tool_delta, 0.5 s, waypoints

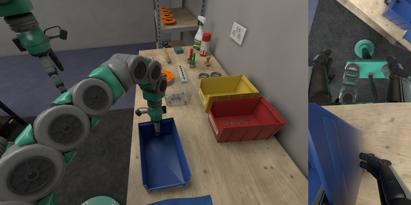R -30 542 359, -1 97 -24, -16 23 96, 0, tips 0 -8 145, 12 6 146, -12 6 145. L -327 233 379, 0 100 0, 54 0 -84, 126, tips 0 75 145, 12 -74 147, -12 -74 147. Camera 1484, -5 70 71, 100 8 0

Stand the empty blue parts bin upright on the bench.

R500500501501500500501t500530481i500477486m500477487 L500500500
